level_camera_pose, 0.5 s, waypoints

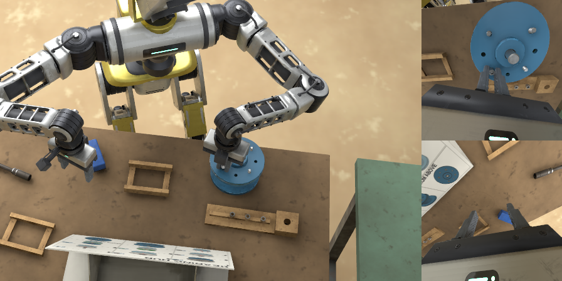R -257 1505 849, 0 100 0, -87 0 49, 65. L 122 1569 912, 0 100 0, 92 0 -39, 12. Base. Camera 2466, 5 84 53, 100 -6 0
R436876462500600500413500549065 L531892478500600500592500461012 B500500500

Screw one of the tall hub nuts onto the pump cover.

L531892478500600500588500453027
